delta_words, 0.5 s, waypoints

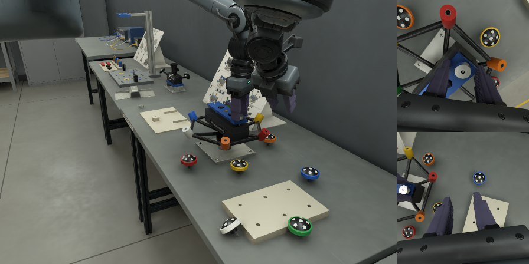R 212 265 723, 37 82 44, 76 0 -65, 36. L 129 358 893, 0 100 0, -55 0 -84, 42. Base. Camera 531, 0 43 90, 100 0 0

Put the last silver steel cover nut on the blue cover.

R right 0 L right 0 ccw 58 B500500500
